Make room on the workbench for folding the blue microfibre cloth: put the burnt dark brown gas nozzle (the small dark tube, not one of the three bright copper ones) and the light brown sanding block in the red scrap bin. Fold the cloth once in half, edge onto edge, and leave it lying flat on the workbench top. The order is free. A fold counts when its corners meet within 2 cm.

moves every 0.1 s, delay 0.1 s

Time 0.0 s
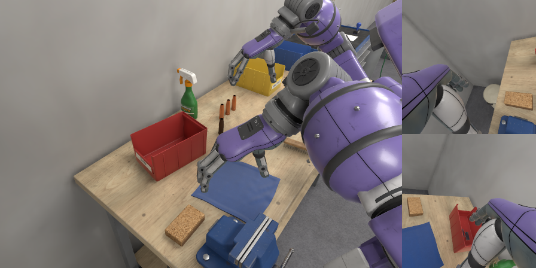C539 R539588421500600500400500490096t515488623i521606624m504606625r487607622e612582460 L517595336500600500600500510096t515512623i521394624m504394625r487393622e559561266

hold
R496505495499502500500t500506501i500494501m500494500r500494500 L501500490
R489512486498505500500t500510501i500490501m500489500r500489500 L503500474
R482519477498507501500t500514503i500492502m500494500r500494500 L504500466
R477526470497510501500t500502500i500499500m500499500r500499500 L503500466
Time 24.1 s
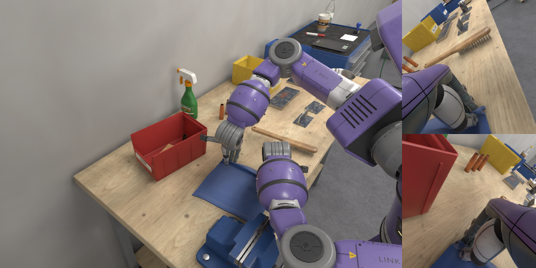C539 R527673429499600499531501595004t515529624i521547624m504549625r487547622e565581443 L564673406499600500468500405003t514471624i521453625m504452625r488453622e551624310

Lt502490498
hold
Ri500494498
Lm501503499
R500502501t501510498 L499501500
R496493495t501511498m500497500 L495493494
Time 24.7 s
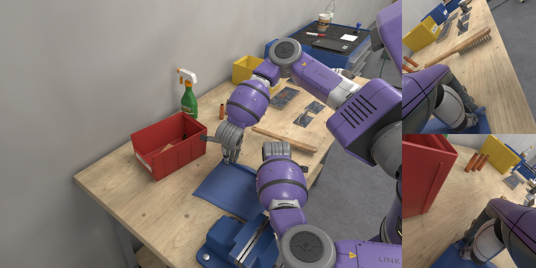C539 R527673429499600499531501595003t515530624i521547625m504549625r487547622e565581443 L564673406500600500468500405003t514471624i521453624m504452625r488453622e551624310

R492483488 L491483486
R489477482t501511497m500497499 L490476481t502490498
R488475479t501512497m500497499 L489474480
R487476478 L488476478
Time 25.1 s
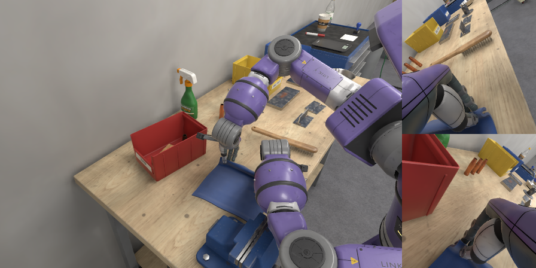C539 R523666424499600500531500595002t515530625i521547625m504548625r487547622e563578440 L561666401499600500468500405003t514470624i521453624m505452625r488453622e549621305

R485478476m500497499 L485479475e493482475
R482485471 L483485471t502490498e494484472
R480492467 L481492467e497493469
R481505468e477508474 L481505467m500504498e500505470
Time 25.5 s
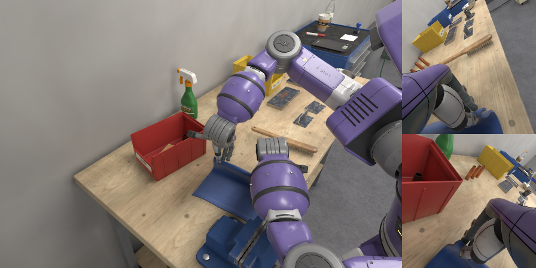C539 R517657413499600500531500595002t515530625i521547625m504547625r487547622e557573432 L554657390499600500468500405003t514470624i521453624m505452626r488453622e546614294

R482516472e478520479 L483516471t502489497e503510473
R486521478e481523483 L487521477
R489520484e486520487 L491520483
R492520488e489520491 L493520487
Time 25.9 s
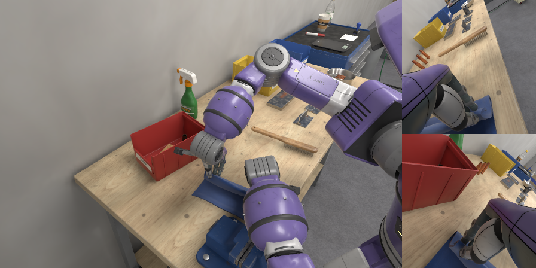C539 R509662401500600500531500595002t514530625i521547625m504547625r487547622e548579421 L547662377500600500468500405003t514470624i521453625m504452626r488453622e546618282

R494517490e491516491 L494518489e502507495
R496510494e495508495 L496511494e502505495
hold
hold
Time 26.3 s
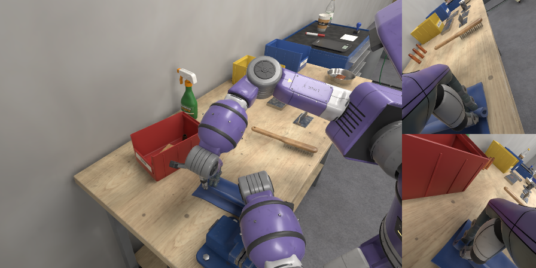C539 R506669396500600500531500595002t514530625i521547625m504547625r487547622e544585418 L544669373500600500468500405003t514470624i521453625m504452626r488453622e548621278

hold
hold
Ri499495498 Li499505498
Rt501508498i500501500m500503500r500505500 Lt502493498i500499500m500499499r500495500
Rt501502499i500511501m500512500r500510500 Lt501499499i500486502m499489500r499485501
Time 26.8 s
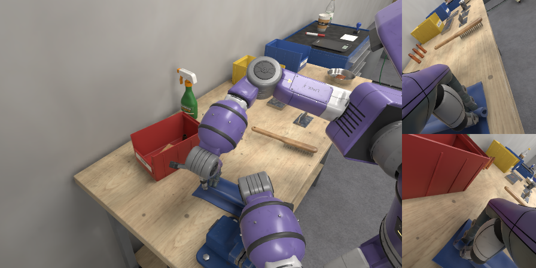C539 R506669396500600500531500595002t514530625i521547625m504547625r487547622e544585418 L544669373500600500468500405003t514470624i521453625m504452626r488453622e548622278

Rt501497499i500517501m501515500r500522502 Lt501503500i500481502m500481501r500483500
Rt501495500i500518500m501514500r500516501 Lt501505501i500482501m500484500r501489499
Rm500510500r500510499 Li500490499r501492499
Ri500505500 Lt500502500m500498499r500496500
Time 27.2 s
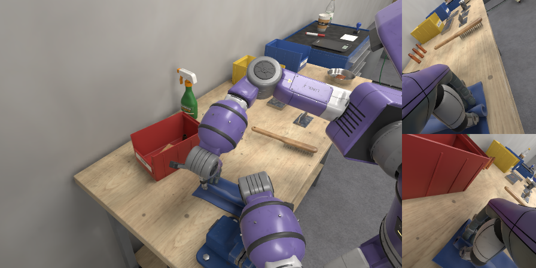C539 R506669396500600500531500595018t515529624i521562626m504562625r487565623e544585418 L544669373500600500468500405021t515471624i521436627m504435626r487437622e548622278

Li500500499
hold
Rt500501500
R500500499 L500499499499500500500
R496497494496501501500 L496496494496500501500
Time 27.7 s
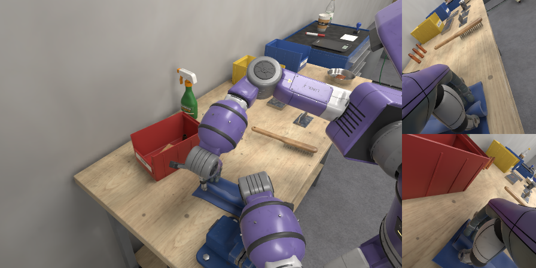C539 R506669396500600500531500595026t515526625i521567626m504567625r487567621e544585418 L544669373500600500468500405025t515473624i521433625m504433625r488433622e548621278

R493492489491501503500t500498500i500502500m500502500r500503500 L492493489492500503500t500503500i500497500m500497500r500497500
R491488488489500504500t500492500i500508500m500508500r500508500 L491488487489500504500t500509500i500491500m500491500r500491500
R492483488490499503500t500490500i500510500m500509500r500510500 L493483488489500503500t500510500i500490500m500490500r500490500
R494471491493500502500m500507500 L494471491493500502500i500493500
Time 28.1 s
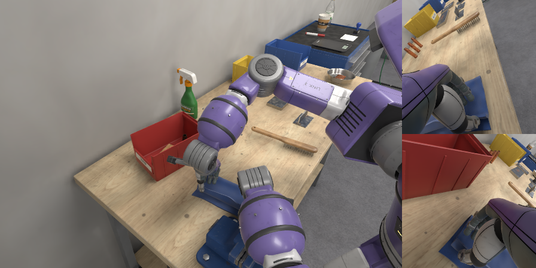C539 R503666392496599489532511594030t515525625i521569626m504570625r487570621e545584420 L541666368496599489469489406031t515476624i521430625m504430625r487430622e546616279

R496458494i500503500 L496458494
R499452497e507481502 L499453497e498472499
R500453499e507482501 L499453498e499472501
R499462500e506485499 L499461499e500478501
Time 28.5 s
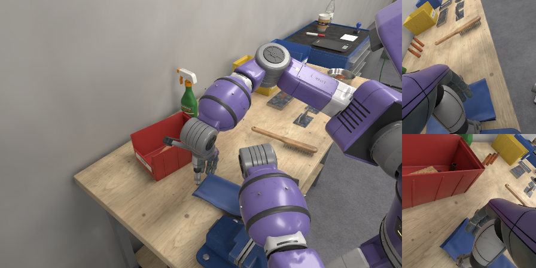C539 R502649389494598483531518593044t515517624i521577626m504576625r487577621e548576421 L540649365494598484469482407045t515483624i521423625m504423625r487423622e545605280

R499473499 L500473500
R500487499 L500487500
hold
L500500500
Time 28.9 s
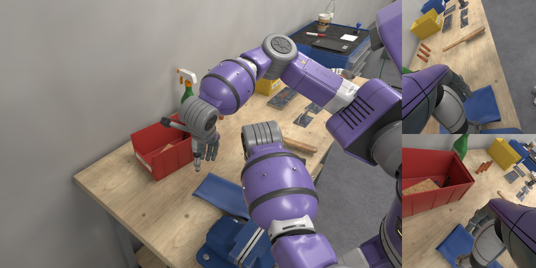C539 R501637389494598483531518593045t515517624i521577626m504577625r487578621e551571421 L539637365494598483469482407045t515483624i521423625m504423625r487423622e545598280

hold
R500500500
hold
hold
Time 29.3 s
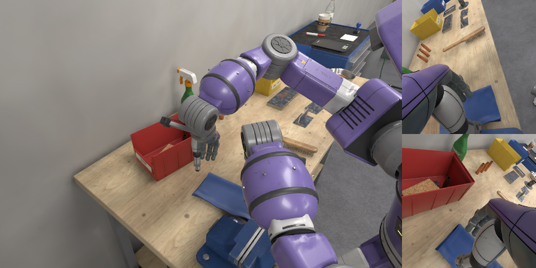C539 R501637389494598483532518593045t515517624i521577626m504577625r487578621e551571421 L539637365494598483469482407045t515483624i521423625m504423625r487423622e545598280

hold
hold
hold
hold
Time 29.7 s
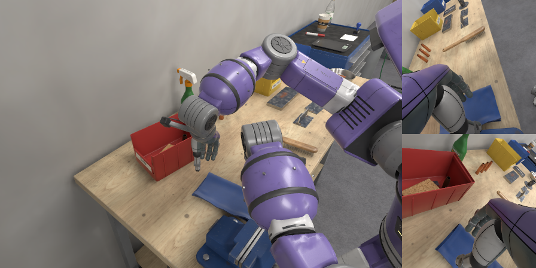C539 R501637389494598483532518593045t515517624i521577626m504576625r487578621e551571421 L539637365494598483469482407045t515483624i521423625m504423625r487423622e545598280

done
